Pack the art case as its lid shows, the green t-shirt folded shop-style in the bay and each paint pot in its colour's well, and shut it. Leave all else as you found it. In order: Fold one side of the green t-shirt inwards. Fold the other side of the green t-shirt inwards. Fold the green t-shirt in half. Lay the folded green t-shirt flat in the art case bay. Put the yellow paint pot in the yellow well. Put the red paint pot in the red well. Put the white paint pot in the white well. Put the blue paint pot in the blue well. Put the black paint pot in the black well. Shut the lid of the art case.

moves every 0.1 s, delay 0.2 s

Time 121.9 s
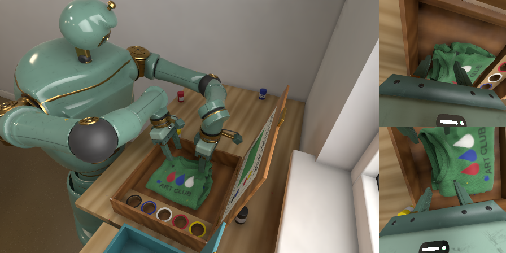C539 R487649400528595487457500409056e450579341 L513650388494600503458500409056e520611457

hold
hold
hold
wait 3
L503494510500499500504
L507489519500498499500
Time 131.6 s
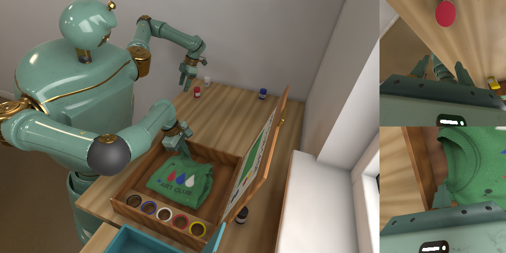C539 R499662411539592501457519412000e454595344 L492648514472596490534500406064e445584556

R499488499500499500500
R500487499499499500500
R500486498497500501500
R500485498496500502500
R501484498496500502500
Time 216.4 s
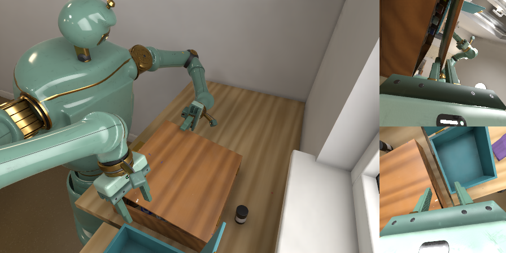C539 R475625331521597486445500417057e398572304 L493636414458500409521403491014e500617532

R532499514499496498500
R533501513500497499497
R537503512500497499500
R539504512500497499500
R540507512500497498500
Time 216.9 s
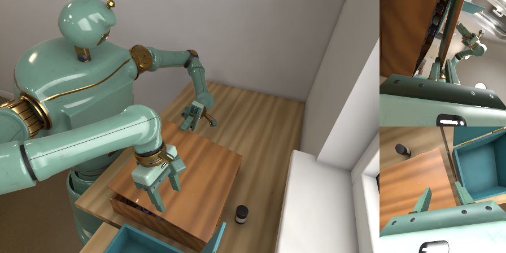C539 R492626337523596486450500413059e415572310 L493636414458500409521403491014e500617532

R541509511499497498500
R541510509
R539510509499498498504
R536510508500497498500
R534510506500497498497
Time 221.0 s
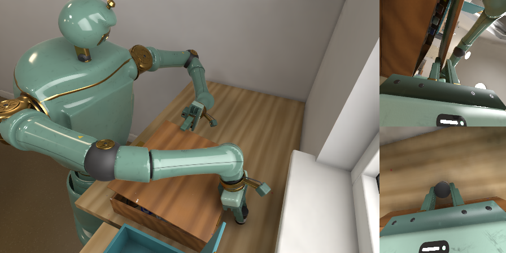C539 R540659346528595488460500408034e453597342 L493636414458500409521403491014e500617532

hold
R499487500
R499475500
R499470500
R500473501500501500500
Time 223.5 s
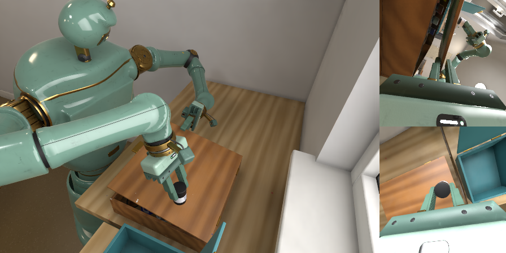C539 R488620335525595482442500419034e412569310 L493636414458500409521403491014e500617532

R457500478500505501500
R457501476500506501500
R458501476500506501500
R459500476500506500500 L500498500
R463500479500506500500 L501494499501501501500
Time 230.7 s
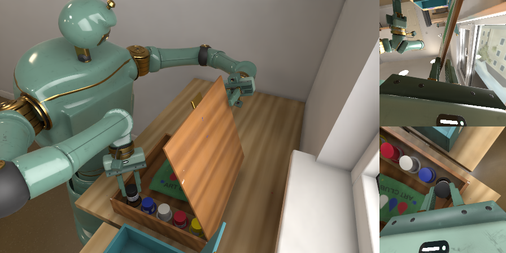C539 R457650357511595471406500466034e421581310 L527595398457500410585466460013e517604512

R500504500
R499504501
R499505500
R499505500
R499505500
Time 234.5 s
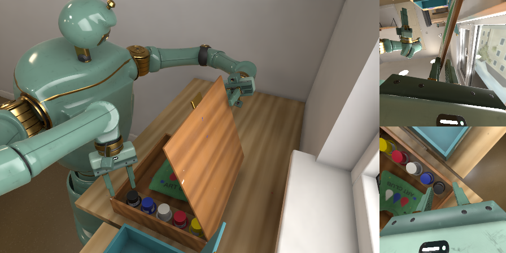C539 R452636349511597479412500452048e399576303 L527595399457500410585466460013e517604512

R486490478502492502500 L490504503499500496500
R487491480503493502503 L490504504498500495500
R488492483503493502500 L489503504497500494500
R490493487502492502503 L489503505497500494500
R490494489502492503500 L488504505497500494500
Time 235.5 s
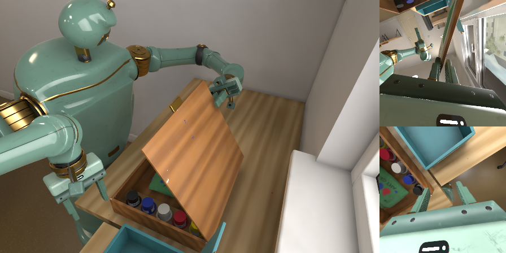C539 R439627330508599492430500428067e370580301 L516600403458500409576446464013e512606520

R491497494503492502500 L487511507496500492500
R491497494503493503500 L487512506496500491500
R495498497501496502500 L487513506496500491500
L486513506496500491500
L486514506496501491500
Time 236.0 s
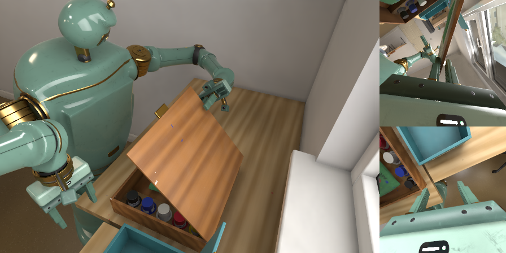C539 R434625327504600498441501419070e365582301 L509606406458500409567432469013e508608525

L487514506496500491500
L488515506496500491500
L488516506496500491500
L489516505496500491500
L490516505496500491500
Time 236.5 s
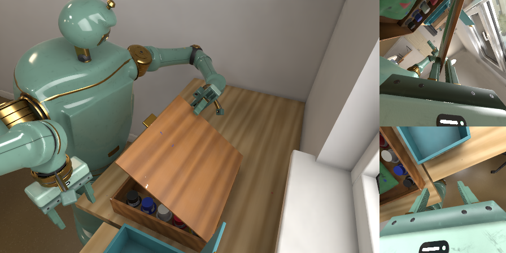C539 R434625327504600498441500419070e365582301 L501616410458500409552418476014e505610529

L491516504496501491500
L492515504496501491500
L492515504496500491500
L492515504496500492500
L493515504496500493500
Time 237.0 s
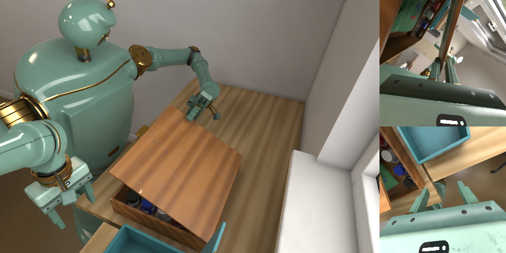C539 R434626327504600498441500419070e365582301 L496625412458500409537409483014e502613531

L495516503497500493500
L496515503497500493500
L496514502497500493500
L496512502497500493500
L496511501497500494500
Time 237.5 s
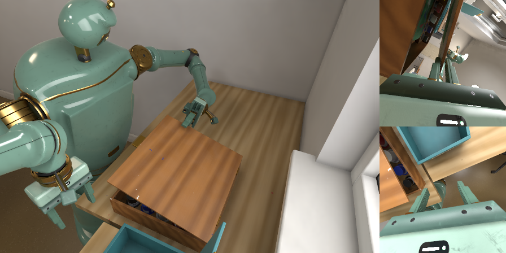C539 R434625327504600498441500419070e365582301 L493634414458500409524404489014e501616532

L497510501498500495500
L497509501498500496500
L498508501498500496500
L498507501498501496500
L499504501
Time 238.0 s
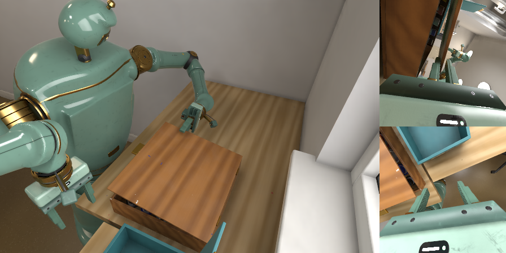C539 R434625327504600498441500419070e365582301 L492639414458500409515401493014e500619532

hold
hold
hold
R503500517500498501504
R507500534501497502500e526485499
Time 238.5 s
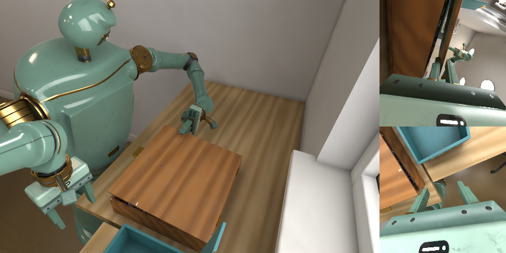C539 R434626327504600498442500419070e365582301 L492641414457500409512401494014e500620531

R510500540501496503500
R511500539502496503500
R511500538502496502500
R511498537502497502500e537487505
R509498536502497502500
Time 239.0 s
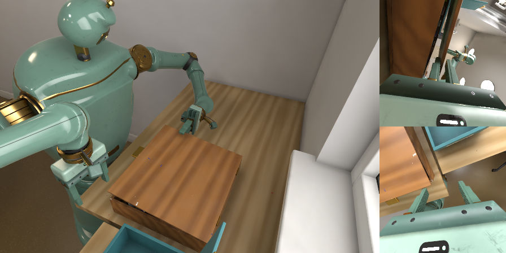C539 R440626346499600499447499415074e384574301 L492641414457500410512401494014e499620531

R509499534502496502505
R509499532502496502500
R509499530502497503500
R508500528502498502497
R508500526502498501500
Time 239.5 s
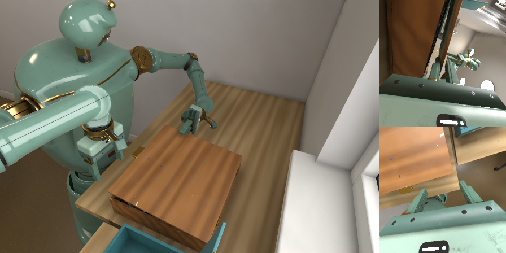C539 R445625364494600501453498412079e403569306 L492641414458500409512401494014e500620531

R508502525
R509503524501499501500
R508504523501499501500
R507505522501499501500
R507505521501499501500
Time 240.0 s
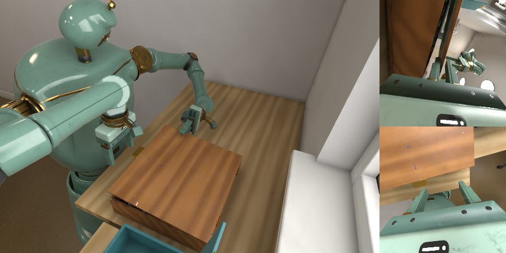C539 R450627377492600503455499411076e418569313 L492641414457500409512401494014e500620531

R507505520501499501500
R507506518501499501500
R507506516501499501500
R506506515501499501500
R506506515501499500500
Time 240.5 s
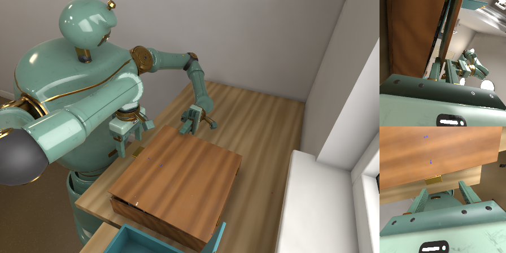C539 R454630389489599504457499410076e430570320 L492641414458500409512401494014e500620531

R503503509501499500500
hold
hold
R499505500500500500497
R500510500500500500494
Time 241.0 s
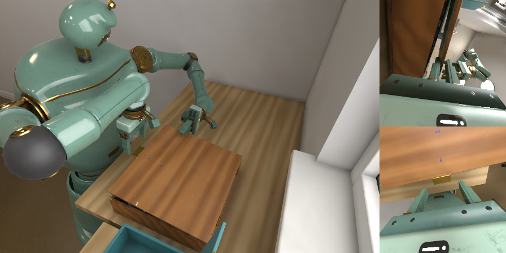C539 R456632392489599505458500409076e433572323 L492641414458500409512401494014e500620531

R500511500
R500511500500500499497
R500511499
R500511499500500500497e501503500
R500511500
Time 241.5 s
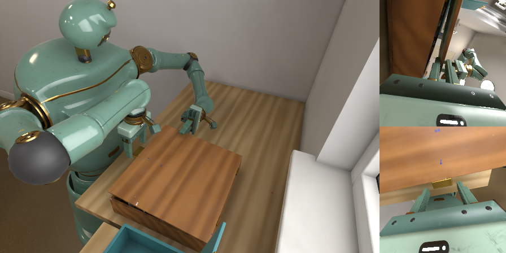C539 R456638391489599505458500409064e435575322 L492641414457500409512401494014e500620531

R500509500
R500505500
hold
hold
R500500500500500499460
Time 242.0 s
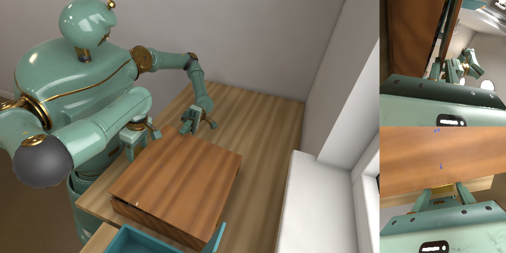C539 R456642391489599505458500409064e435576322 L492641414457500409512401494014e500620531

R500500500500500499460
R499500500500500500460
R499499501500500500490
R499499501500500500490
R499499501500500500490
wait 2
L499499500500500500506
hold
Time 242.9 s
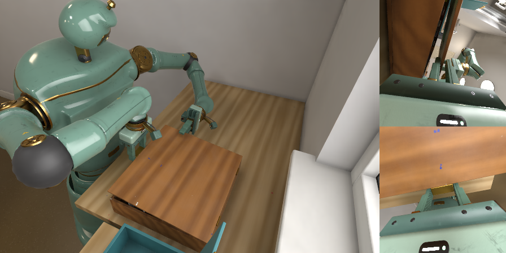C539 R456642391489599505458500409050e435576322 L492641414457500410512401494014e500620531

hold
hold
L502500505
L505500512
L507500517
L507500518
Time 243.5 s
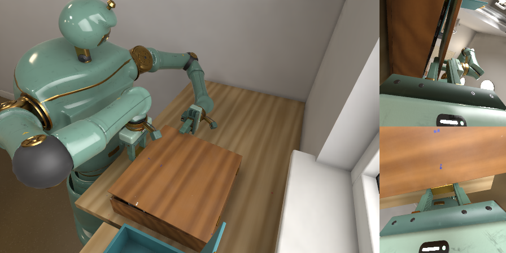C539 R456642391489599505458500409050e435576322 L493641416457500409512401494020e499618533

L507499517
L507499517
L508496517500500500509
L508492517
L507489517500500500508
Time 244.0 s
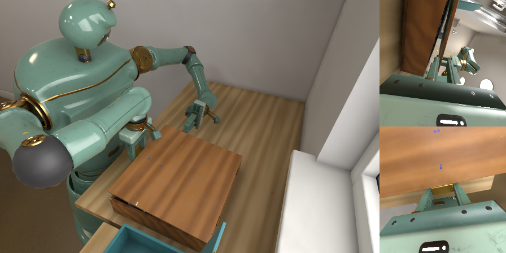C539 R456642391489599505458500409050e435577322 L497641425458500409512401494022e496611537

L506488517
L506488517500500500508
L507488517
L505490513
L502495506
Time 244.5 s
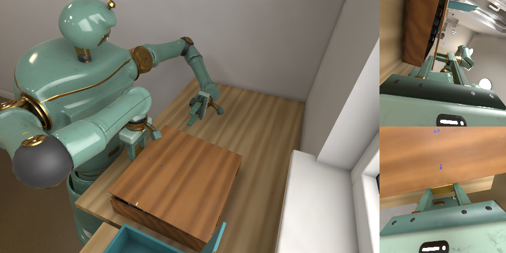C539 R456642391489599505458500409050e435577322 L502634435458501409512401493045e493601541

hold
hold
L499499501
R499500501
R499502501500500499500
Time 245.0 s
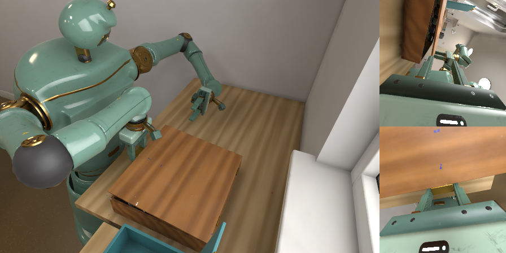C539 R456642391489599505458500409050e435577322 L502633437458501409512401494045e493600542

R498504501
R498505501500500498500
R498505501499500498500
R499504501
R499504501500500499500
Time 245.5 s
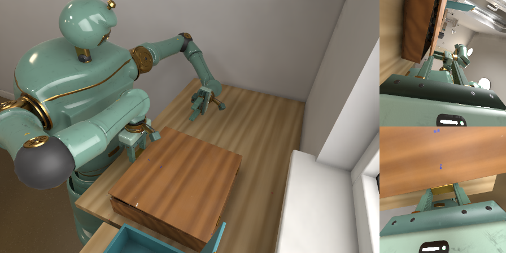C539 R456645391493600503458500409050e436577322 L502633437458501409512401494045e492599542

R499505501499500498500
R499505501
R499505502499500499500
R499505502499500498500
R499504502
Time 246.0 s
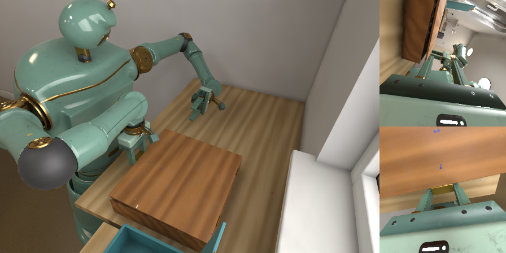C539 R456648391496600502458500409050e437579323 L502633437458501409512401494045e492600542

R500504501500500499500
R500504501499500499500
R500504501499500498500
R500503501
R499502501500500499500
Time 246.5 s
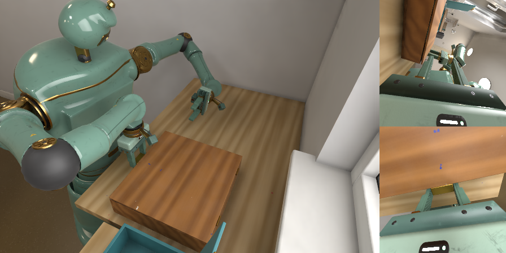C539 R456651391499600500458500409050e437580323 L502633437458501409512401494045e492600542

R499502501500500499500
R500503501
R500499500500500500500
hold
R500500501
hold
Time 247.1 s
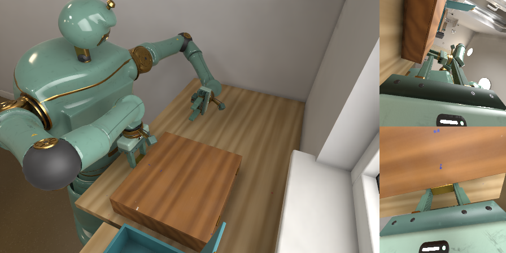C539 R456651391500600500458500409050e437580323 L502633437458501409512401494045e492600542

hold
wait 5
R500500500500500500525
hold
hold
R499499500
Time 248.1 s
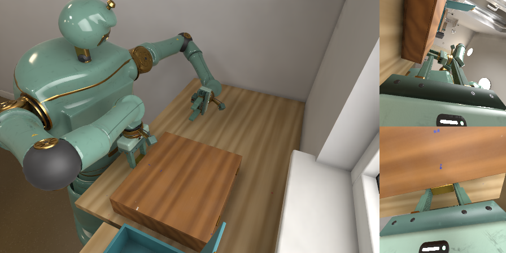C539 R456651391500600500458500409075e438580324 L502633437458501409512401494045e492600542

L499499500500500500507
R499493501 L500497502
R498485501500500499504 L502495504500500500507
R498480501 L503494505
R499480501500500500505 L503494505500500500506
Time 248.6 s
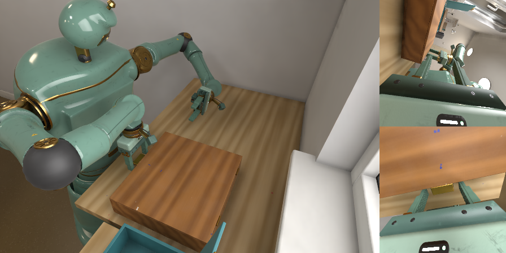C539 R456649392500600500458500409075e437578323 L503632438458501409512401494059e492598542

R500481500 L503493505
R500483500500500500504 L503493504500500500507
R499484499500501501500 L503493504
R498484497500501501505 L503493505500500500507
R497485493500502501500 L503493505
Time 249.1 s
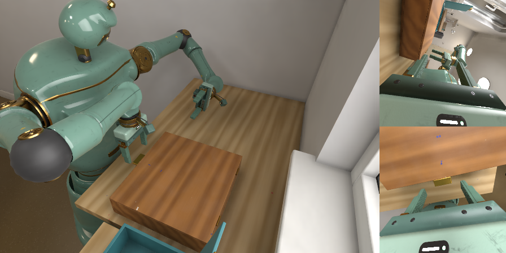C539 R456638392501600500457500410084e434572323 L505629440458501409513401493072e491595543

R496486490500502501504 L503493504500500500506
R495486485500502501500 L503493503
R494487480500502501504 L503493504500500500507
R492488477501502501500 L503492504
R490487474501502501504 L503492505500500499507
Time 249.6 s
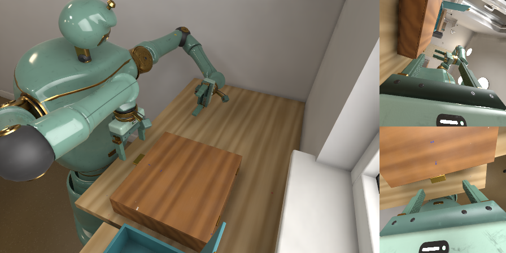C539 R454631385499600501454500411097e426569318 L507625443458501409513401493092e490592544

R489488472500502501500 L503493505
R489489469500502501504 L503494505499500500506
R488490468500502501500 L503493505
R487491467500502501500 L503493505
R490494477 L502495504
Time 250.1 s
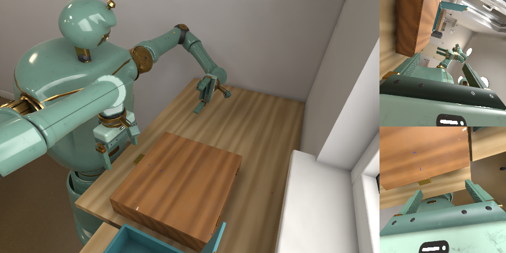C539 R449625370498600502451501413105e408569308 L509622445458501409512401494105e489590544

R496498490
hold
hold
hold
hold
